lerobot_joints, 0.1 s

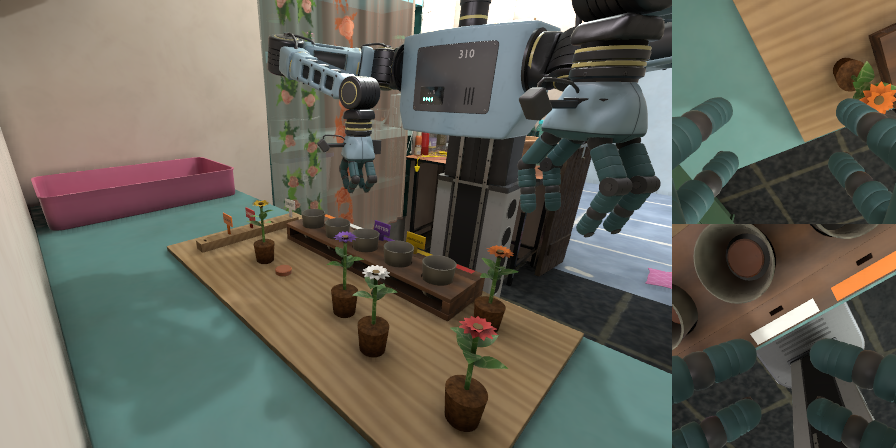R joints 100 38 -112 132 -95 73 34, 309 -93 142, 2 0 -100, -51 -86 -1, 25, tips 19 -21 109, 19 20 109, -19 20 109, -19 -20 109. L joints 119 74 -116 107 -83 89 -85, 431 359 243, 2 0 -100, -44 -90 -1, 58, tips 19 37 131, 19 -37 131, -19 -37 131, -19 36 131. Torso joints 713. Base. Camera 871 454 368, -63 -69 -36, -74 67 0
{"right_j1.pos": 99.7, "right_j2.pos": 38.2, "right_j3.pos": -111.9, "right_j4.pos": 131.7, "right_j5.pos": -95.3, "right_j6.pos": 73.1, "right_j7.pos": 33.5, "right_grip.pos": 22, "right_thumb_x.pos": 18.6, "right_thumb_y.pos": -20.6, "right_thumb_z.pos": 109.4, "right_index_x.pos": 18.6, "right_index_y.pos": 20.1, "right_index_z.pos": 109.0, "right_middle_x.pos": -18.6, "right_middle_y.pos": 20.1, "right_middle_z.pos": 109.2, "right_ring_x.pos": -18.6, "right_ring_y.pos": -20.4, "right_ring_z.pos": 109.2, "left_j1.pos": 118.6, "left_j2.pos": 74.1, "left_j3.pos": -115.7, "left_j4.pos": 107.2, "left_j5.pos": -82.5, "left_j6.pos": 89.1, "left_j7.pos": -84.5, "left_grip.pos": 52, "left_thumb_x.pos": 18.6, "left_thumb_y.pos": 37.0, "left_thumb_z.pos": 130.5, "left_index_x.pos": 18.6, "left_index_y.pos": -36.8, "left_index_z.pos": 130.6, "left_middle_x.pos": -18.6, "left_middle_y.pos": -36.6, "left_middle_z.pos": 130.9, "left_ring_x.pos": -18.6, "left_ring_y.pos": 36.5, "left_ring_z.pos": 130.9, "t1.pos": 712.9, "forward.pos": 0.0, "left.pos": 0.0, "turn_left.pos": 0.0}

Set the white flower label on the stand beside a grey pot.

{"right_j1.pos": 99.7, "right_j2.pos": 38.2, "right_j3.pos": -111.9, "right_j4.pos": 131.9, "right_j5.pos": -95.3, "right_j6.pos": 73.1, "right_j7.pos": 33.7, "right_grip.pos": 22, "right_thumb_x.pos": 18.6, "right_thumb_y.pos": -20.7, "right_thumb_z.pos": 109.5, "right_index_x.pos": 18.6, "right_index_y.pos": 20.6, "right_index_z.pos": 109.1, "right_middle_x.pos": -18.6, "right_middle_y.pos": 19.6, "right_middle_z.pos": 109.4, "right_ring_x.pos": -18.6, "right_ring_y.pos": -19.8, "right_ring_z.pos": 109.4, "left_j1.pos": 118.7, "left_j2.pos": 74.2, "left_j3.pos": -115.7, "left_j4.pos": 107.4, "left_j5.pos": -82.6, "left_j6.pos": 89.2, "left_j7.pos": -84.4, "left_grip.pos": 52, "left_thumb_x.pos": 18.6, "left_thumb_y.pos": 37.2, "left_thumb_z.pos": 130.6, "left_index_x.pos": 18.6, "left_index_y.pos": -37.2, "left_index_z.pos": 130.6, "left_middle_x.pos": -18.6, "left_middle_y.pos": -37.0, "left_middle_z.pos": 130.9, "left_ring_x.pos": -18.6, "left_ring_y.pos": 36.8, "left_ring_z.pos": 131.0, "t1.pos": 712.8, "forward.pos": 1.3, "left.pos": 0.0, "turn_left.pos": 0.0}
